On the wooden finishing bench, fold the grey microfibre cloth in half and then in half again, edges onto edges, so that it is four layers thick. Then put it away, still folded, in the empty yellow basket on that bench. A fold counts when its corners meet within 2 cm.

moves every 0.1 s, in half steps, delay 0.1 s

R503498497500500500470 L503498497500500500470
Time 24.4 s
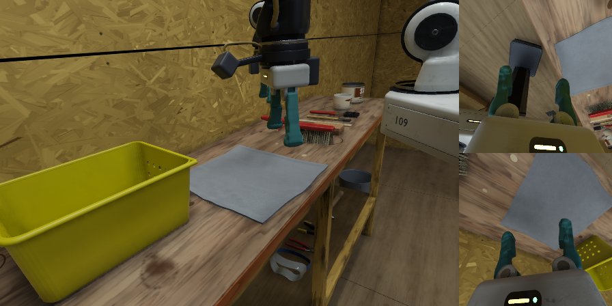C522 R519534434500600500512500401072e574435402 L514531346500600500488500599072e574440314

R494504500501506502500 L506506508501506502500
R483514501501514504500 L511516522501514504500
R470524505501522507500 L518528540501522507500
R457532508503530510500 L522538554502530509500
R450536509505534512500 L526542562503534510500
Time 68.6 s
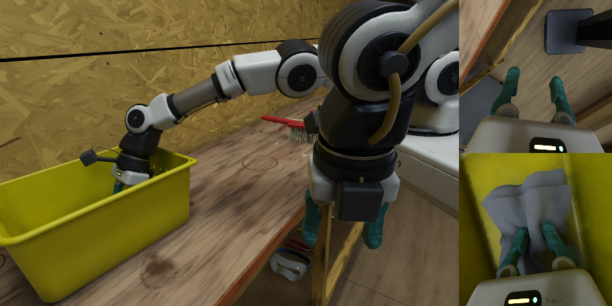C522 R432576369464588468427495568019e526510382 L523552313503598518598500482050e584455289

R501506502502500499491
hold
hold
hold
R503482497505500506494
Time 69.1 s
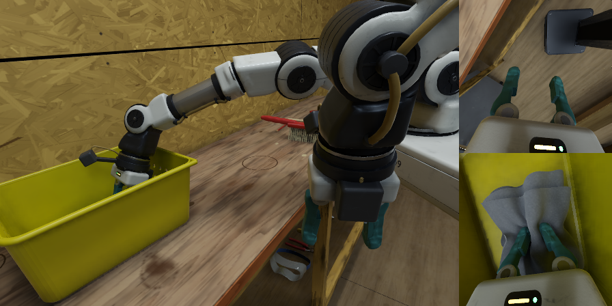C522 R432576369464588468427495568014e526511382 L523552313503598518598500482050e584455289

R508458494509502511500
R515440487511502509500
R521430482509500508500
R526428478
R529432475503500503500
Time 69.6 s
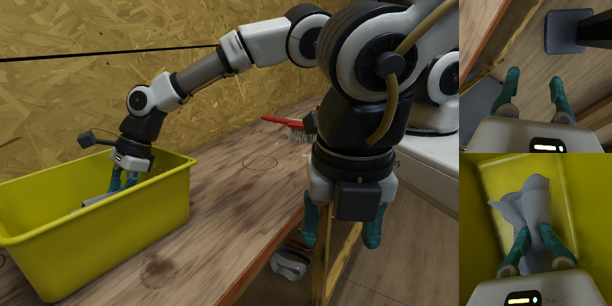C522 R435562366457587474428485568012e532493376 L523552313503598517598500482050e584455290

R532436470
R535442467
R535456467499500496500
R532470470498500494500
R521484482
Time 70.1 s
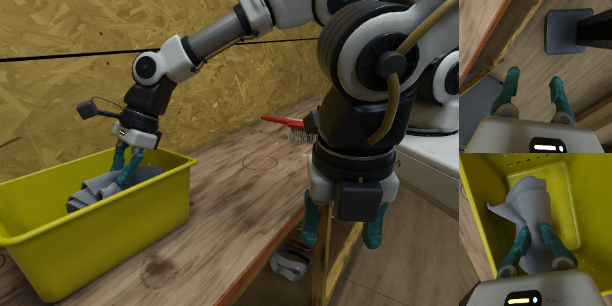C522 R442550359458587474428486568012e539482372 L523552313503598518598500482050e584455290

hold
hold
hold
hold
hold
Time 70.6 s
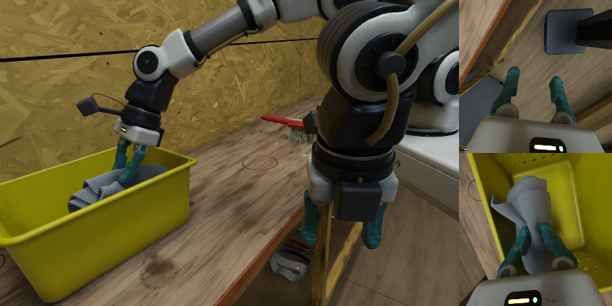C522 R444550357459587473428487568012e540480371 L523552313503598518598500482050e584455290

hold
hold
hold
hold
hold
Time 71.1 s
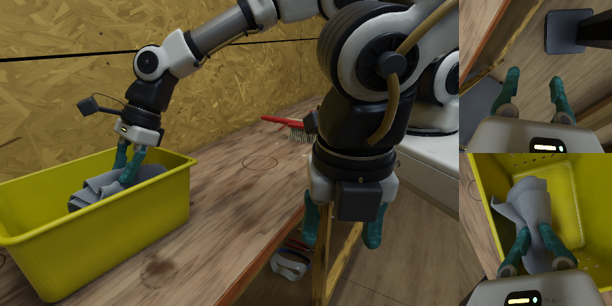C522 R444549357459587473428487568012e540480371 L523552313503598518598500482050e584455290

hold
hold
hold
hold
hold
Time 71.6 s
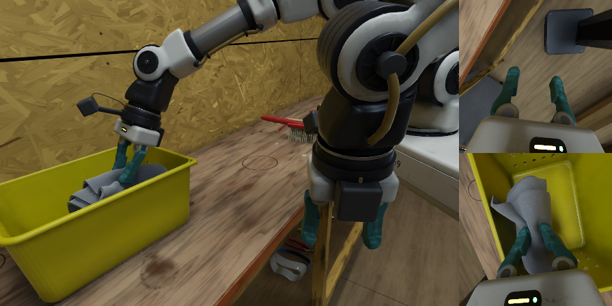C522 R444549357459587473428487568012e540480371 L523552313503598518598500482050e584455290

hold
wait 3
R497514505
R489532512498498501500
R478536521502498506500
R472528529508500509500
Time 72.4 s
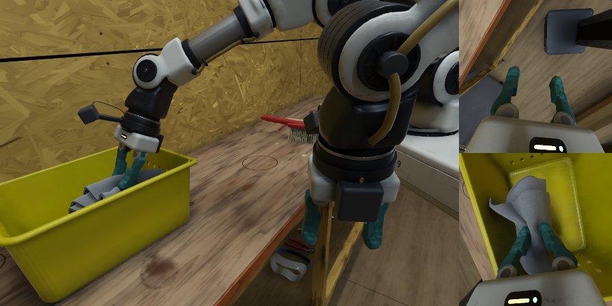C522 R441555360458587473428486568012e537484373 L523552313503598518598500482050e584455290

R470524533510500512500
R470522533512500514500
R469524531513500515504
R469528531516500516500
R470530530516500516500
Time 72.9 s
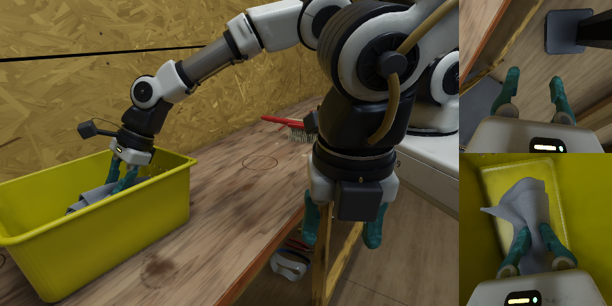C522 R432562368449584482430471565012e533491374 L523552313503598517598500482050e584455290

R475532526512500514500
R484538519502500506500
R494544508493500495500
R505538496484502484500
R514530491478500477500
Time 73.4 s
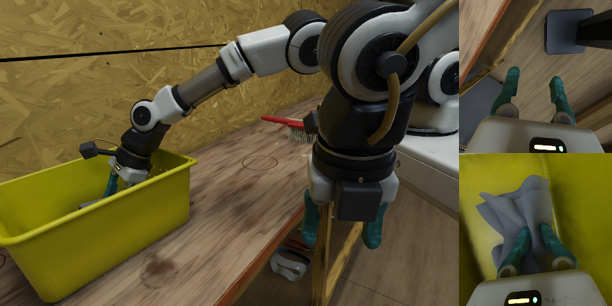C522 R429572371449584482430472566012e529501377 L523552313503598517598500482050e584455290

R520518486475500474500
R520512486477500475500
R515506490484500484506
hold
hold
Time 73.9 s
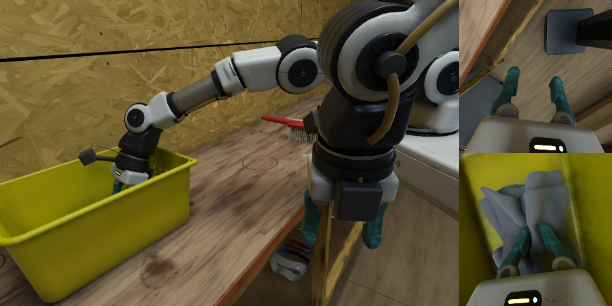C522 R431575369463587469428493569011e527508382 L523552313503598517598500482050e584455290

hold
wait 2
R503496500 L502494499
R503484500e499492498 L502482499e499486498
R504468499e499474498 L503466500e497468497
R503452497e499458498 L503452500e499456498
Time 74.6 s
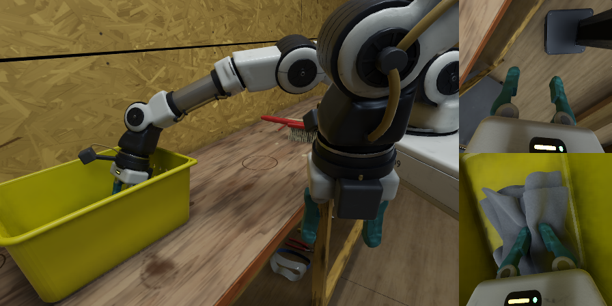C522 R431574369463588469428494569011e527507382 L523550313503598518598500482050e585454290

R504442499e500452500 L504442499e503454503
R503444500e500456500 L503446500e501456502
R503450500e500460500 L503452500e499458498
R503456500e498464501 L502458499e495460497
R503460500e498464501 L502462499e493460495
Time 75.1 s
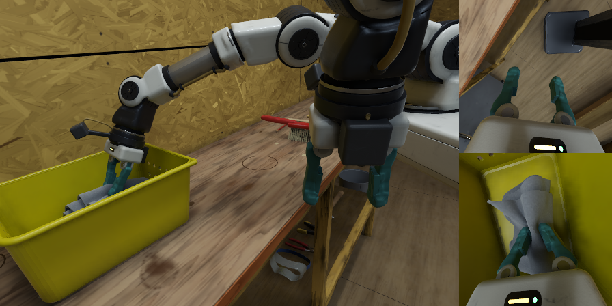C522 R431561369463587469428494569011e527495381 L523537313503598517598500482050e586442290

R503470500e498470501 L503470500e488462492
hold
hold
hold
hold
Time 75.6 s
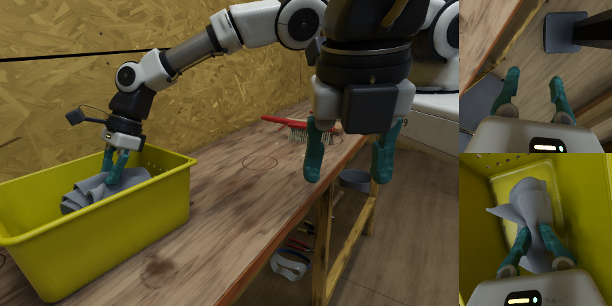C522 R431556369463588469428494569011e527489381 L523532313503598518598500482050e584435290

hold
hold
R509472498504500505500
R512444498511500509500
R516414497514500514500
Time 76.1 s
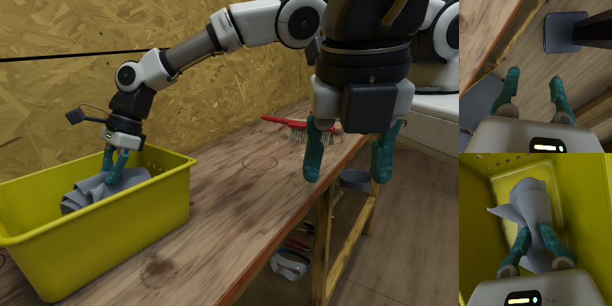C522 R432552369461587470428491569011e529482379 L523532313503598517598500482050e584435290

R521400498517500517500
R527390501517500517500
R532392507517500514500
R541398518515500511500
R553410529509500508500
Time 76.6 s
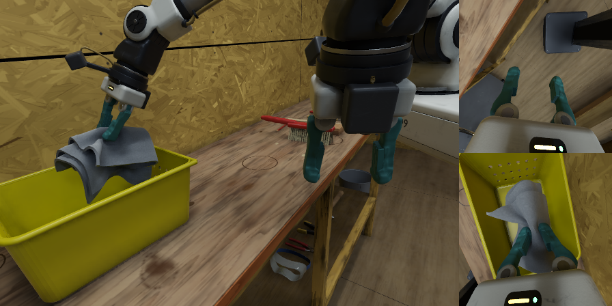C522 R437530369450584481430473566011e538462374 L523532313503598518598500482050e584435290

R570434543
R584460552
R592482559499500496500
R593494560498500494500
R594500562498500494500
